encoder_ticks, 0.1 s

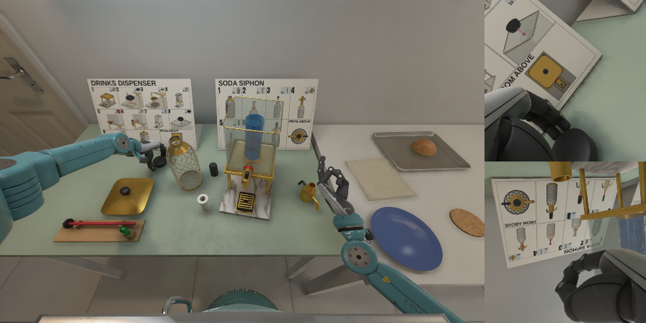R joints -10 40 -28 119 -98 -40 -5, 449 -278 990, 72 -43 55, 65 71 -28, 0, tips 33 78 94, 29 110 121, 5 40 64. L joints 74 38 -100 45 105 -24 -16, 636 355 783, -1 0 -100, -97 26 0, 70, tips 15 -4 124, 21 -90 126, 4 -88 125. Torso joints 320. Base. Head 0 50. Camera 141 0 1371, 64 0 -77, 0 -100 0
1939,2503,1729,3407,931,1588,1987,0,33,78,94,29,110,121,5,40,64,2886,2475,916,2556,3241,1771,1866,70,15,-4,124,21,-90,126,4,-88,125,320,0,0,2048,2048,2617

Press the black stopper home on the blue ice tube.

1939,2503,1729,3407,931,1588,1987,0,33,78,94,29,110,121,5,40,64,2888,2475,910,2559,3235,1775,1876,63,15,-8,124,21,-86,126,4,-84,125,320,0,0,2048,2048,2618
